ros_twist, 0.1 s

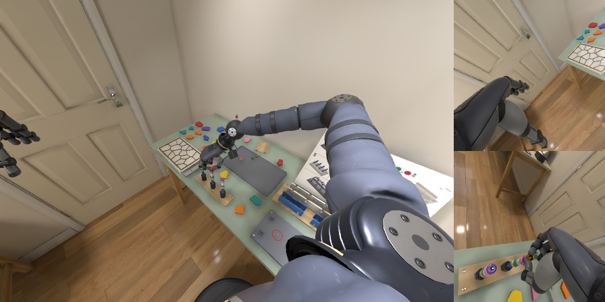R 525 -203 146, -1 -1 -100, 45 89 -1, 2, tips 18 33 106, 18 58 108, 6 44 65, -10 42 57, -22 41 52. L 548 216 439, 0 0 -100, -100 0 0, 96, tips 15 12 123, 21 -106 124, 4 -106 125, -13 -107 122, -28 -104 102. Base. Head -31 44. Camera 121 -43 666, 62 -37 -69, -51 -86 0

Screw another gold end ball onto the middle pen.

right_twist: {linear: {x: -0.003, y: -0.003, z: -0.001}, angular: {x: 0.04, y: 0.00, z: -0.96}}
right_gripper: {position: 0.000}
right_thumb: {thumb_x: 0.000, thumb_y: 0.000, thumb_z: 0.000}
right_index: {index_x: 0.000, index_y: 0.000, index_z: 0.000}
right_middle: {middle_x: 0.000, middle_y: 0.000, middle_z: 0.000}
right_ring: {ring_x: 0.000, ring_y: 0.000, ring_z: 0.000}
right_little: {little_x: 0.000, little_y: 0.000, little_z: 0.000}
left_twist: {linear: {x: 0.000, y: 0.000, z: 0.000}, angular: {x: 0.00, y: 0.00, z: 0.00}}
left_gripper: {position: 0.096}
left_thumb: {thumb_x: 0.000, thumb_y: 0.000, thumb_z: 0.000}
left_index: {index_x: 0.000, index_y: 0.000, index_z: 0.000}
left_middle: {middle_x: 0.000, middle_y: 0.000, middle_z: 0.000}
left_ring: {ring_x: 0.000, ring_y: 0.000, ring_z: 0.000}
left_little: {little_x: 0.000, little_y: 0.000, little_z: 0.000}
cmd_vel: {linear: {x: 0.000, y: 0.000}, angular: {z: 0.00}}
head: {pan: 0.00, tilt: 0.00}
